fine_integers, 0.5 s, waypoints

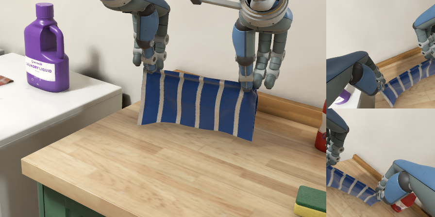R 866 -511 1095, 16 3 -99, 96 21 16, 0, tips 26 62 198, 38 82 200, 7 79 198, -22 81 194. L 816 -279 1094, 17 -4 -98, -97 -21 -16, 0, tips 26 -63 198, 37 -83 201, 7 -82 198, -22 -81 194. Camera -45 -854 1428, 78 48 -41, 55 -83 6
86640,-51077,109483,19040,23583,1917,0,2589,6174,19796,3764,8192,20038,705,7913,19787,-2171,8079,19398,81602,-27930,109351,-23711,19294,-2468,0,2570,-6327,19772,3725,-8314,20080,746,-8151,19841,-2168,-8109,19389

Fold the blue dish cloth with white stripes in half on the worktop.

86626,-51185,109513,19014,23501,2012,0,2857,8656,18873,3611,6648,19441,743,7564,19603,-2171,8128,19396,81429,-27998,109336,-23612,19217,-2658,41,2859,-8740,18882,3592,-6635,19435,783,-7712,19619,-2169,-8101,19390
